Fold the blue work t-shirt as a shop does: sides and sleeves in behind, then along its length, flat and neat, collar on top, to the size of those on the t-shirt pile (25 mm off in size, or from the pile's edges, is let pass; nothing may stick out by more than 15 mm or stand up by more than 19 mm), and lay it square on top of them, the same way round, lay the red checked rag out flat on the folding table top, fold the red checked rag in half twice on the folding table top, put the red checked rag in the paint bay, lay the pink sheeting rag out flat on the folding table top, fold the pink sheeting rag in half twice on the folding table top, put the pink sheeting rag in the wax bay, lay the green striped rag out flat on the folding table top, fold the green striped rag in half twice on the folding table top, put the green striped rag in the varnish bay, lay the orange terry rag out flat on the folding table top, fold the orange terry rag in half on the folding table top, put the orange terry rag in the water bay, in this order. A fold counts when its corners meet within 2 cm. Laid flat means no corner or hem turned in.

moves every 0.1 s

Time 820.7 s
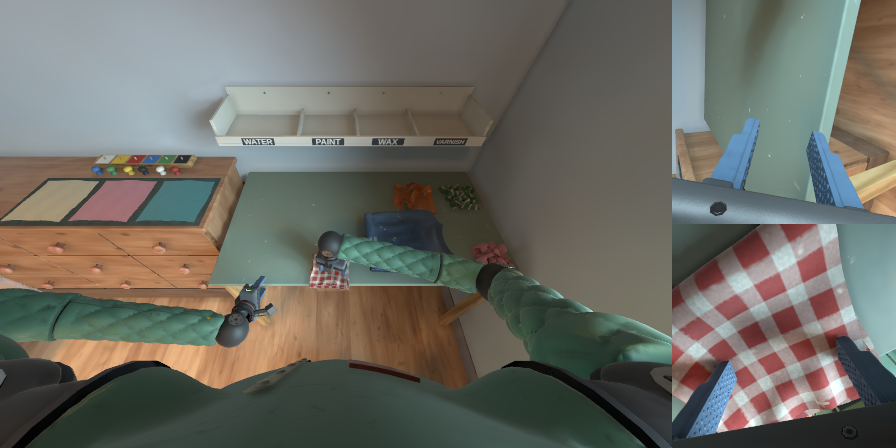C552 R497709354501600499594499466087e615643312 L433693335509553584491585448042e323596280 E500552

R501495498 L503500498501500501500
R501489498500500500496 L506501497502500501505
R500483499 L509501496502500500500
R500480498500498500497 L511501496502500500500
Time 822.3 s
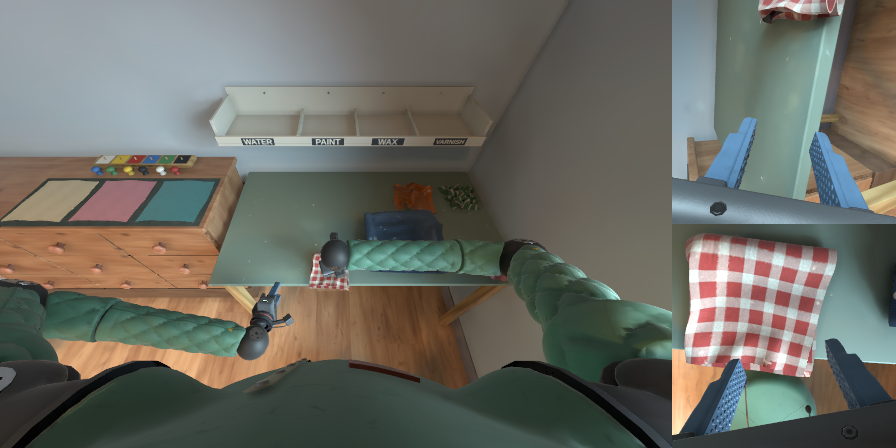C552 R502688346504597525594488532070e625628322 L447697330509545589491589455047e332610285 E500552

R506494490505484498500e508487507 L509501497
R505496491506484498496e507489505 L509502497501500500500
R504497491506484496500 L509501498501500501500
R504498491506485495500 L509501498501500501504
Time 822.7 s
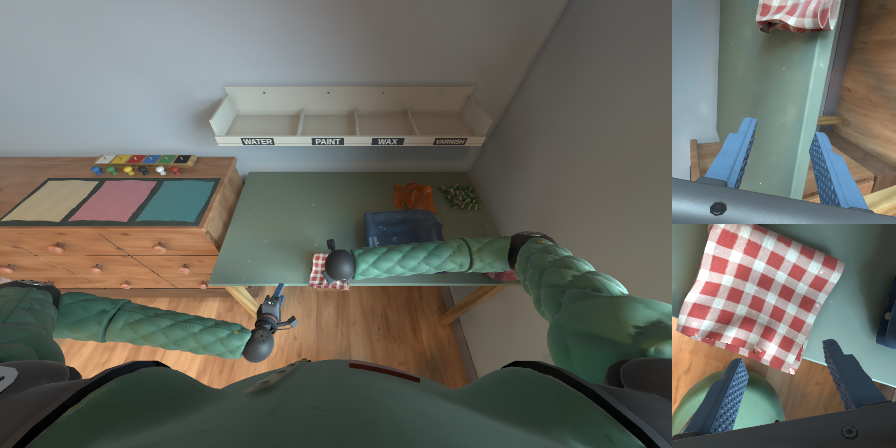C552 R503687342501594534583480553066e628622324 L450698330509544589490590457047e335614286 E500552

R504498492508486494500 L509502498502500500500
R505498493509488493496 L509501499
R505499492509488492500 L508501499502500500500
R504500491509487491500e493493510 L508501498
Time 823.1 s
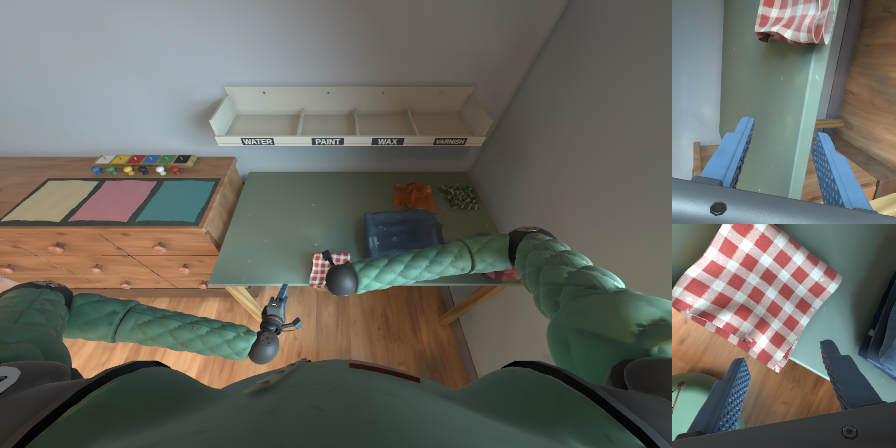C552 R505687339503589546568464564062e627620326 L454699330509542591491591459051e338618287 E500552

R504502491509488491500e492494510 L508501498501500500500
R504502491509488492497e493495509 L508500499501500500500
R504503491509488492500 L508500499502500500503
R503503492509487492500 L508500499
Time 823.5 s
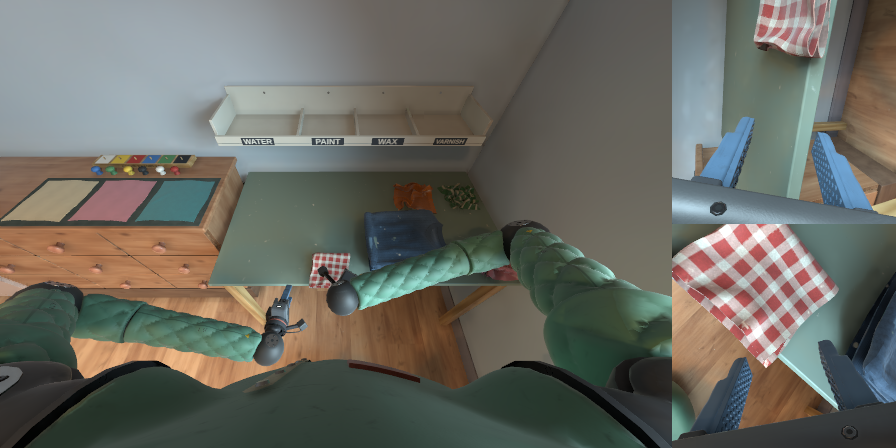C552 R506689335504581559550447569059e624618330 L457699329509540591491592461054e340621288 E500552

R503503492509488492500 L507501498502500500500
R503504491509488491497 L508501498502500500497
R502504492509488492500 L509501498e508505507
R502505493509488492500 L508500499501500500500
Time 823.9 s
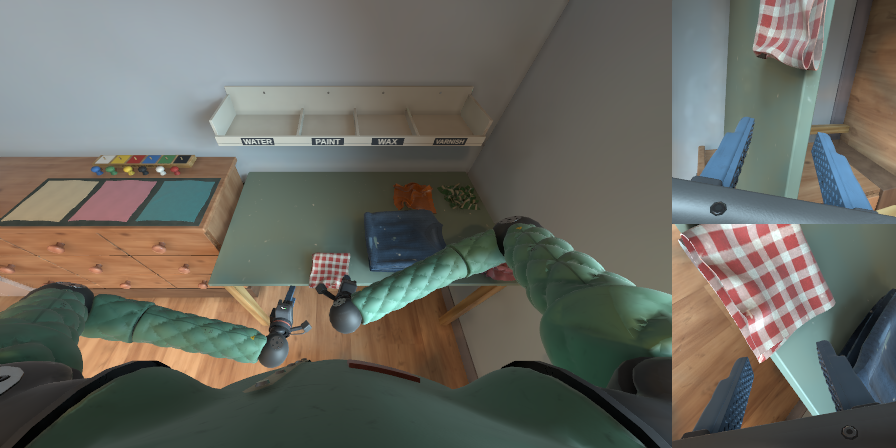C552 R507691332502571570529433568056e621617333 L460700329509538592491592463051e343624290 E500552

R503506493509488492500e490494510 L509501499502500501500
R502506493509488492496e490495509 L510501498
R501506494509487492500e495501501 L511501499502500500500
R501507494509488492500e502508493 L511502499
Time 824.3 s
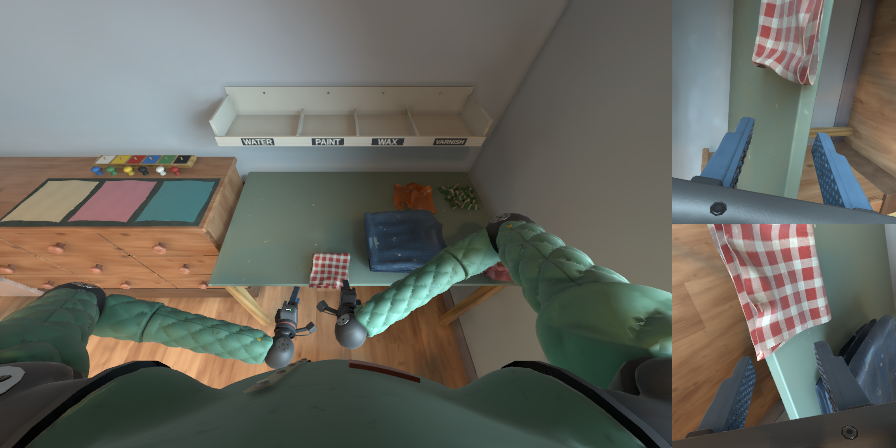C552 R507695329496561579507421561052e617617335 L464702329509535593491593465051e347627291 E500552

R501508495509488492500e505511489 L512503499501500500500
R501509496510488492497e507512487 L513503499502500500505
R501511498512493495507e506518483 L514504500503500500500
R501513498514497498500e504525477 L517505501503500500500
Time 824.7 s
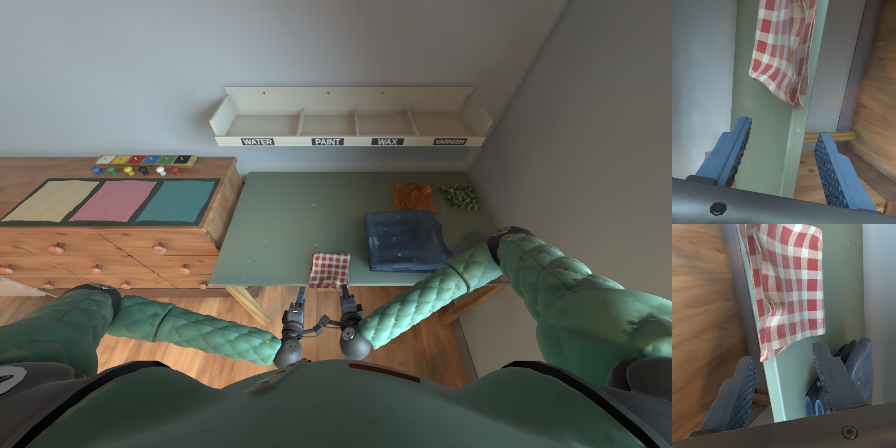C552 R507699328490548587492412548049e619624329 L470704329509533594491594468056e352631292 E500552

R502517498515499500500e503529472 L519507502503500500500
R503520498515500500500e502528471 L520508501504500500500
R502517499512500500500e500522478 L516507499503500500500
R501513499508500501503e499516484 L513505498502500500500
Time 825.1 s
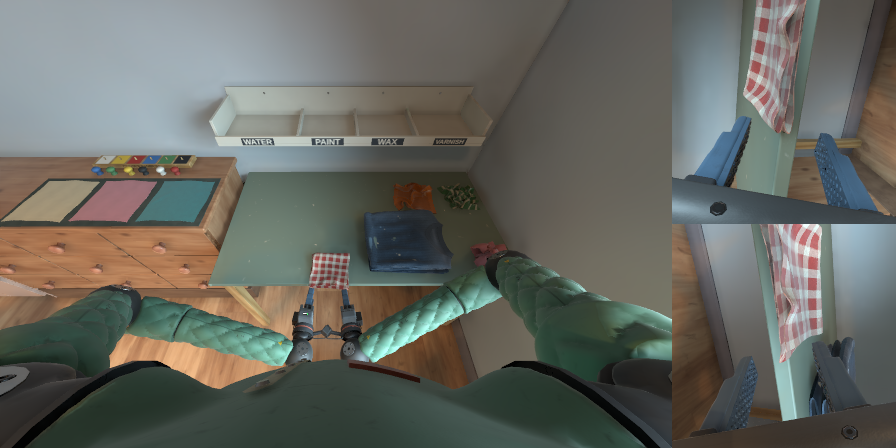C552 R507707328490530595491405530052e619635318 L477707330509528596491596473056e359638294 E500552

R500506500504500501500e499508492 L507502498501500500503
R500501499502500500494 L503499499
L500499500500500500495
hold
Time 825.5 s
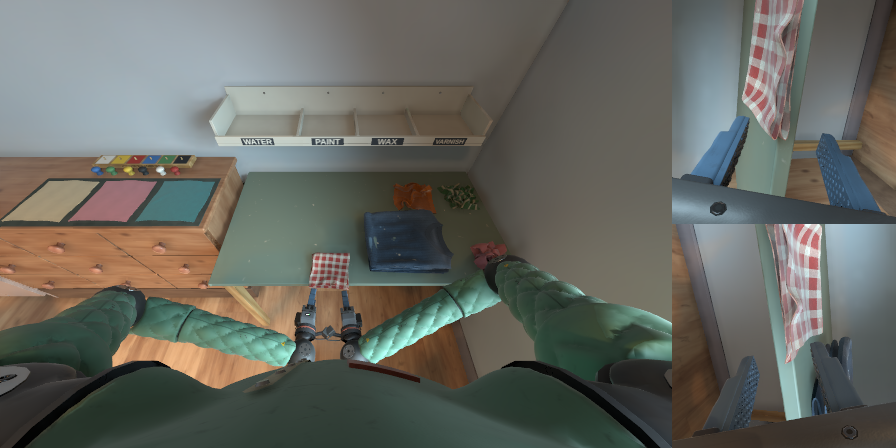C552 R508709328490528596492404527046e619638315 L478708330509528596491596473059e361639294 E500552

hold
hold
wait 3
R500499500
R500500501
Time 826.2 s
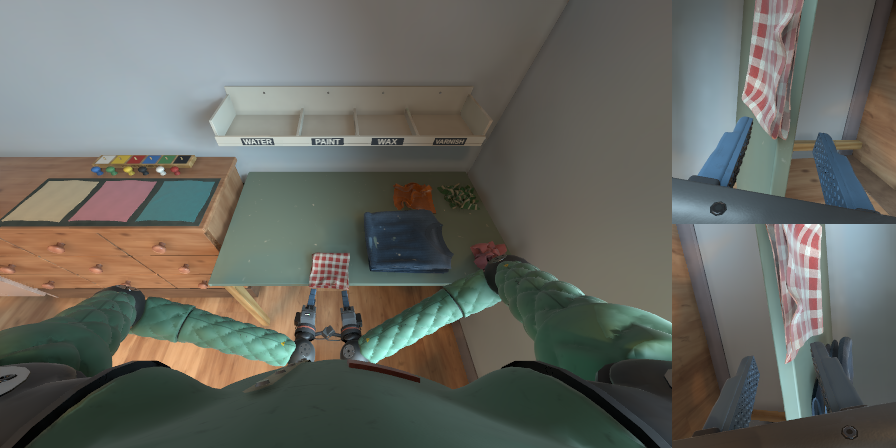C552 R507709328490528595492404527046e619638315 L478708330509528596491596473053e361639294 E500552

hold
hold
hold
R501499503500500500503e504499498 L501499504500500500503
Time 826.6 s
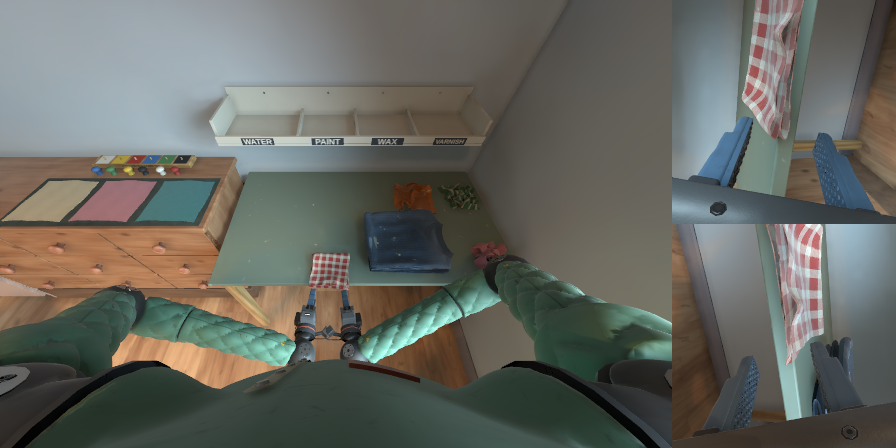C552 R507709329490528595492404527046e619638315 L478708330509528596491596473053e361639294 E500552

R501499508e507499496 L500500508500500500497
R501499512 L500500511
R501498512500500500493 L501501511500500501492
R501499512 L501501511
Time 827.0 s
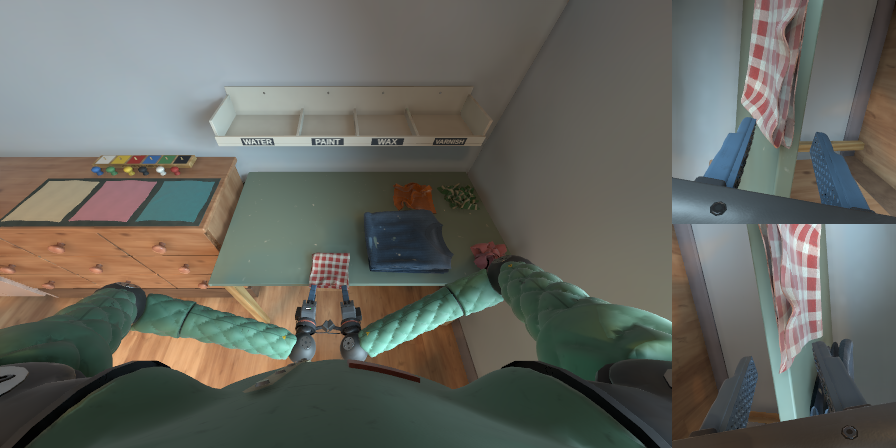C552 R508709334490528595492404528042e621637315 L478709335509528596490596473048e361638296 E500552

R501500512500500500491 L500500511
R501500511 L500500511
R502499510 L500500510e501496508
R501499506 L500500506
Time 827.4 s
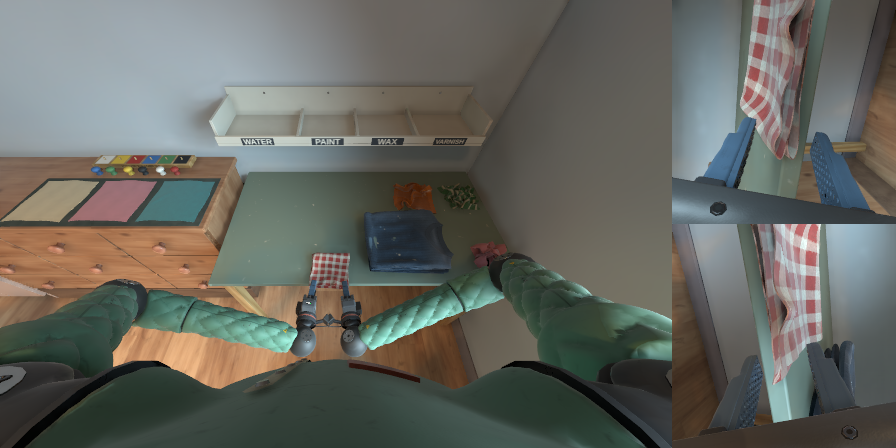C552 R508709339491528595492404528040e622636316 L478709340509528596490596473048e362637298 E500552

L501499502500501500503
hold
R501499499500500500492 L500498499500500500488
R500498499
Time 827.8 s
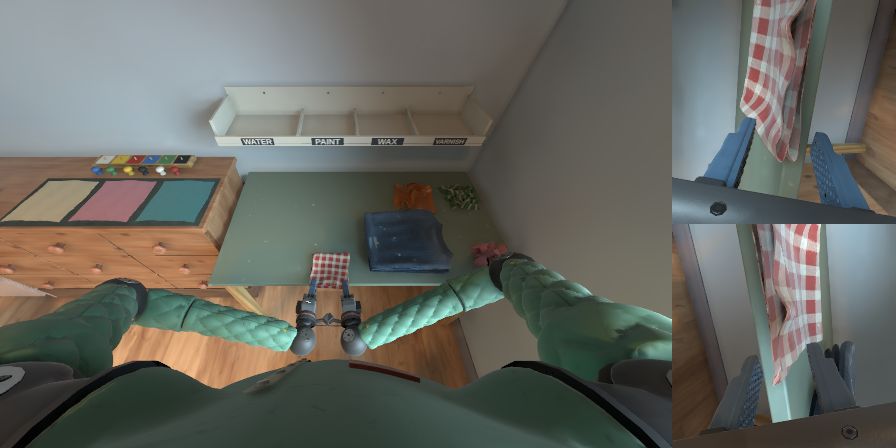C552 R508709339490528595492404528040e622636316 L478709340509528596490596473048e362637298 E500552

hold
hold
hold
hold
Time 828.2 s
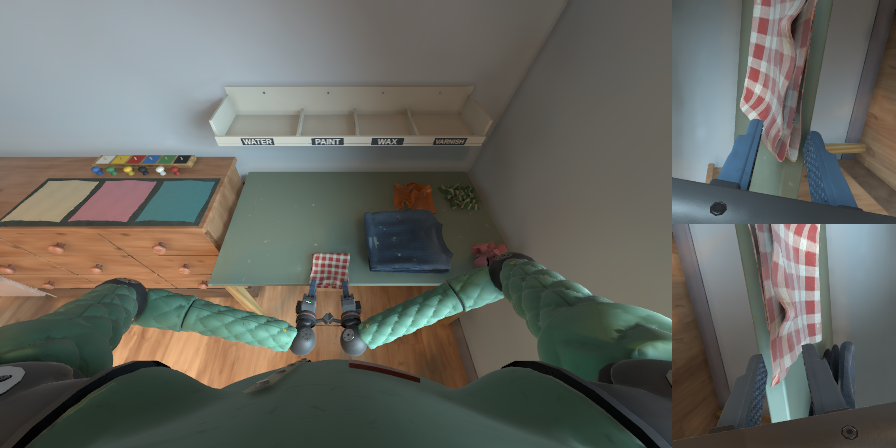C552 R508709339490528595492404528032e622636316 L478709340509528596490596473036e362637298 E500552

R501499500500500500491 L500498499501500500490
R500498500
R500498500500500500492 L500498500500500500490
R500498500
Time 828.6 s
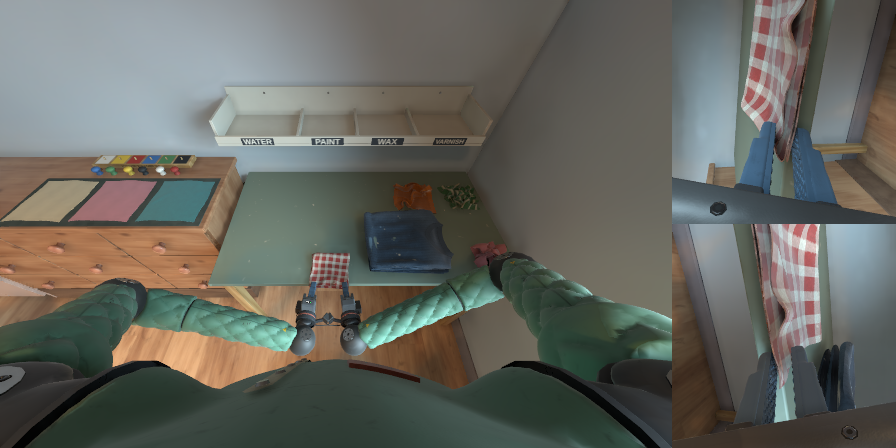C552 R508709340490529595492404528015e622635316 L478709340509528596490596473016e361637298 E500552

R501498500500500500494 L500497501500500500492
R501497501 L500497501
R501497501500500500495 L500497501500500500497
R501497501 L501497501
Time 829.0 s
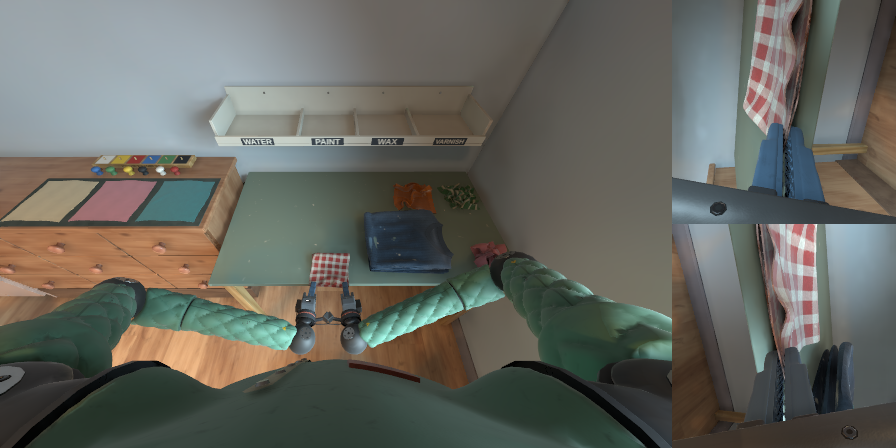C552 R508708340490529595492404528004e622635316 L478708341510528596491596473005e361636298 E500552

R501498501 L501497502
hold
R500499500
Re498497504
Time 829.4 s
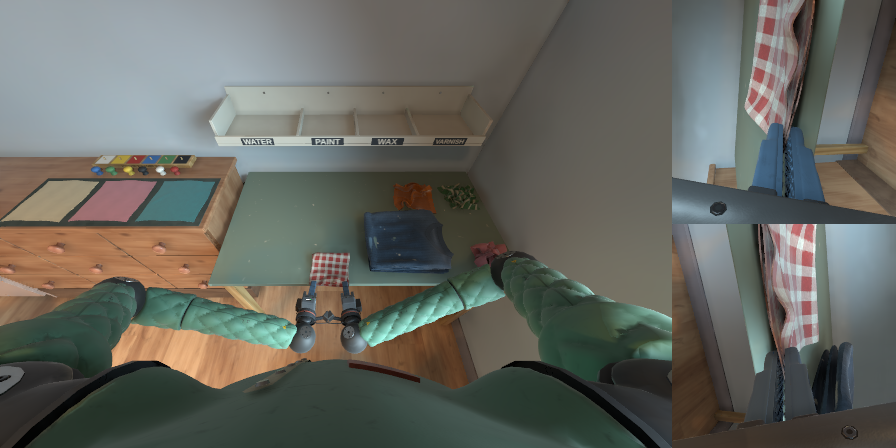C552 R508708341490529595492404528004e622635316 L478708341510528596491596473005e361636299 E500552

L500499499
hold
hold
R500498499
hold
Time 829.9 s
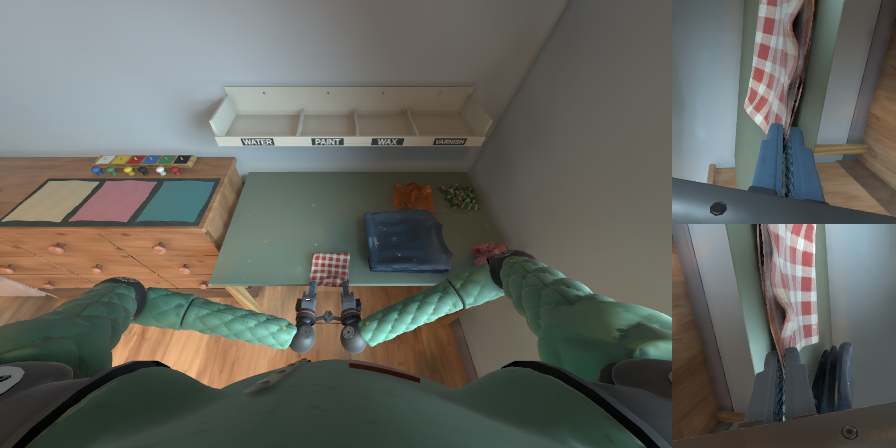C552 R508708341490529595492404528004e622634317 L478708341510528596491596473005e361636298 E500552

hold
hold
R500496499499500500500 L500496500499500500500
R501492500497500500500 L500493500497500500500
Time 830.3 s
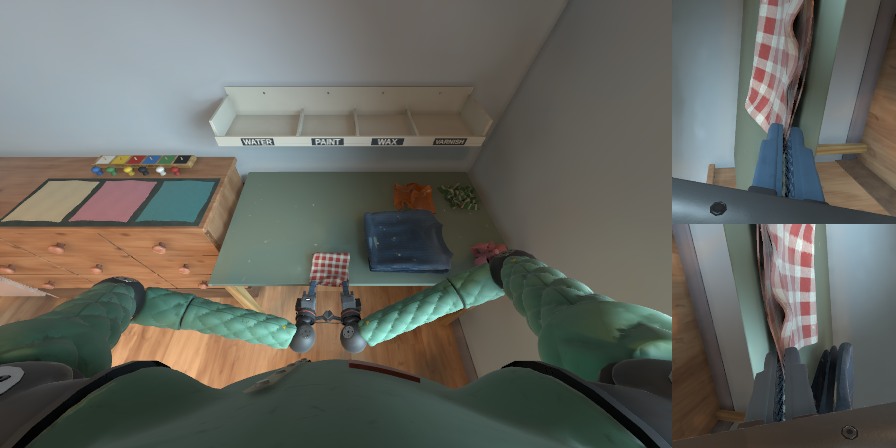C552 R508707341491530595491405529004e622634317 L478707342509529595491595472005e361636298 E500552

R501488503495500500500 L500489502495500500500
R500485505494500501500 L501485504493500500500
R500482506492500501500e509485509 L501483506492500500500
R501481506491500500500e510482511 L501481506491500500500e493485511
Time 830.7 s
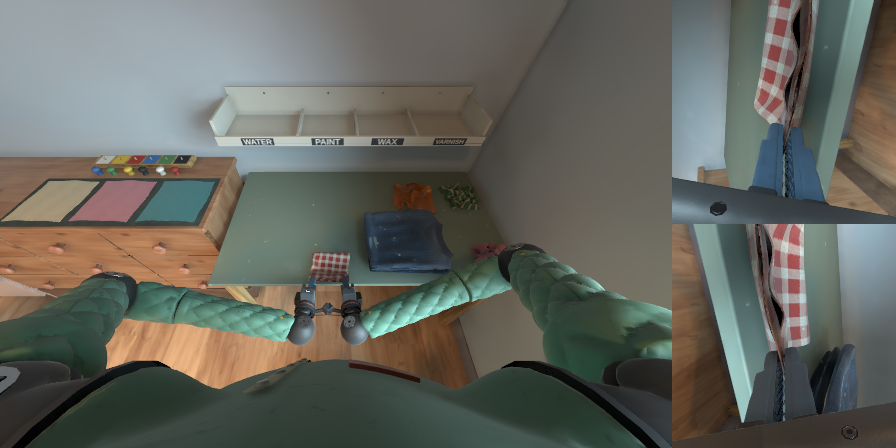C552 R508701343490540591492409540004e625629319 L478701344509539591491592461005e358632300 E500552

R501481507490500500500 L500480507490500500500e493484512
R500481508490500500500 L501480508490500500500e493484512
R501479509490500500500 L500479509490500500500e493482512
R501477511490500500500 L499476511490500500500
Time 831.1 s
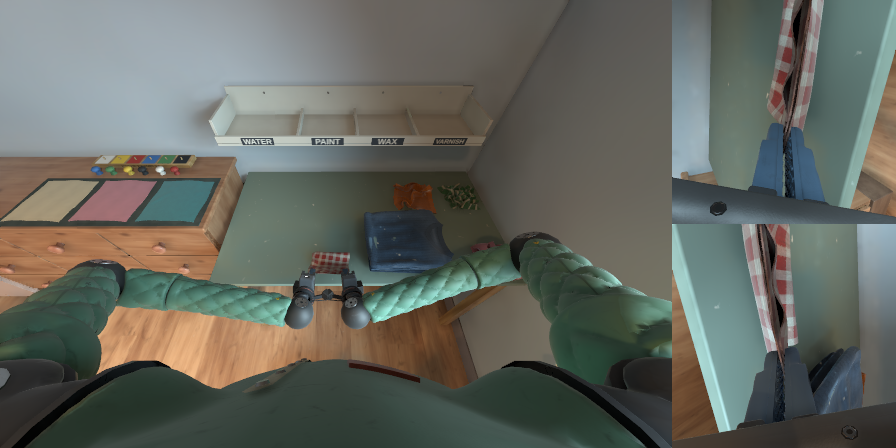C552 R508692347490554584492416553004e630622323 L478692348510553584491585448005e354625304 E500552

R501477512489500500500 L499477511489500500500
R501478512489500500500 L500479510489499500500
R501477513490500500500 L500478513490499500500
R501477514491500500500e506476513 L500478514491500500500
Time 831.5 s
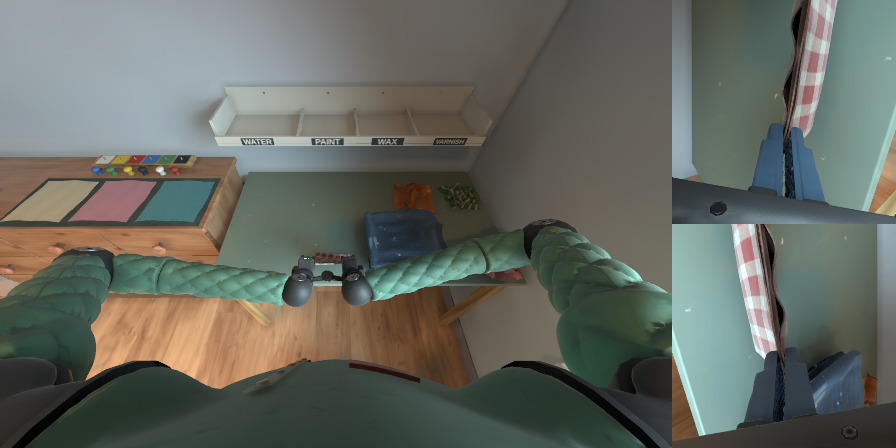C552 R508683353490566574492425566004e634613326 L478683353509565575491576435004e351617309 E500552

R501477515491500500500e505474514 L500477514491500500500
R501476515490500499500 L500475515491500500500
R502476516490500499500 L500475517490500501500e499476519
R501474517491500500500 L500473518490500501500e500474520
